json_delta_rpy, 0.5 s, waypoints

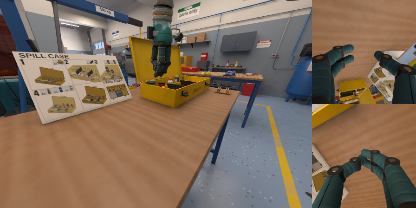R 507 -288 1042, 14 -1 -99, -99 9 -14, 0, tips 0 -3 145, 12 2 146, -12 3 147. L 443 218 1036, 36 -22 -91, 88 42 24, 40, tips 0 29 146, 12 -28 147, -12 -28 146. Base. Head -35 22. Camera 184 -53 1079, 76 -53 -38, -57 -82 0

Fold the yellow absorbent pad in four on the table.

{"right": {"position": {"x": 0.0, "y": -0.2, "z": 0.0}, "thumb": {"thumb_x": 0.0, "thumb_y": 2.6, "thumb_z": -1.1}, "index": {"index_x": 0.0, "index_y": -2.0, "index_z": -1.0}, "middle": {"middle_x": 0.0, "middle_y": -2.7, "middle_z": -1.1}}, "left": {"position": {"x": 0.0, "y": -0.2, "z": 0.1}, "thumb": {"thumb_x": 0.0, "thumb_y": 0.5, "thumb_z": -0.2}, "index": {"index_x": 0.0, "index_y": -0.3, "index_z": -0.3}, "middle": {"middle_x": 0.0, "middle_y": -0.5, "middle_z": 0.1}}, "base": {"forward": -4.0, "left": 47.0, "turn_left": -1.2}, "head": {"pan": 0.1, "tilt": 0.1}}
